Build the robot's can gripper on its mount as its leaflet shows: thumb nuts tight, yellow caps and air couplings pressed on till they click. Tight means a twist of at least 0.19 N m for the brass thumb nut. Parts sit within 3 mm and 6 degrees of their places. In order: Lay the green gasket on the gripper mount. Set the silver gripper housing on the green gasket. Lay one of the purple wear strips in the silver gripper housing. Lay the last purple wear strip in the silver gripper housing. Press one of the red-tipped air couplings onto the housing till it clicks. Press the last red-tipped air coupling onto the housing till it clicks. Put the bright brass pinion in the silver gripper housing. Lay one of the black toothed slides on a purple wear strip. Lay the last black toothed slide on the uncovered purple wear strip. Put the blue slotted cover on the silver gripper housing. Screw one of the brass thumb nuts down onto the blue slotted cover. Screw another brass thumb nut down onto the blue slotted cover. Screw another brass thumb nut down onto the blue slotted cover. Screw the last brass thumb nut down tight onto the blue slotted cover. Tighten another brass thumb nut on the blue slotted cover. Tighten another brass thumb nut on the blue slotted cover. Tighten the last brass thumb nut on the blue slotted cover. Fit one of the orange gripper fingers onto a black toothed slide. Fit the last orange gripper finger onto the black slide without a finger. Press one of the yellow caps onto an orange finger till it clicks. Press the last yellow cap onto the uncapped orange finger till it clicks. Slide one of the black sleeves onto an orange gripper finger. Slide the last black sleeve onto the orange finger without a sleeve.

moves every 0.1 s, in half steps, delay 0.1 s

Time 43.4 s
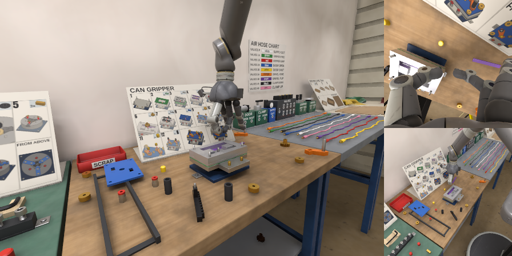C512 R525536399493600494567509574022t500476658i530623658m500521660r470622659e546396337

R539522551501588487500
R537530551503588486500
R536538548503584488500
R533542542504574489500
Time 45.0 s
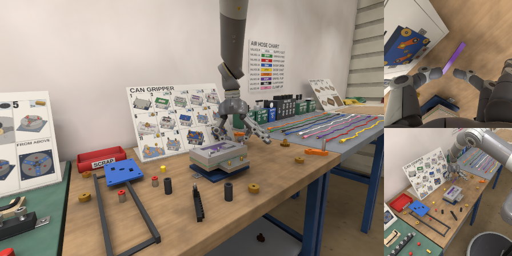C512 R540553418504600498595495470022t500476658i530625657m500521660r470622659e532419344

R499516498
R499510498
R499508498
R500506500
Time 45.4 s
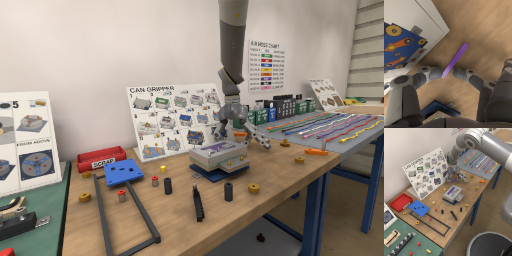C512 R539557418504600498595495470022t500476658i530625657m500521660r470622659e531422345

R500504500
hold
R502504499
hold
Rt500499501
Rt500504501m500495500r500503497
hold
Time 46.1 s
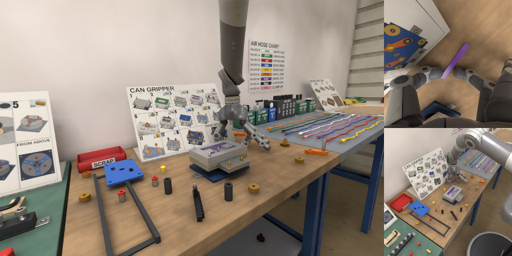C512 R539557418504600498595496470021t500477657i530625657m500521660r470622659e532422345

Rt500504500m500495500
R502502499t500504500m500495500r500503497
Rm500495500
Rt500503500m500495500
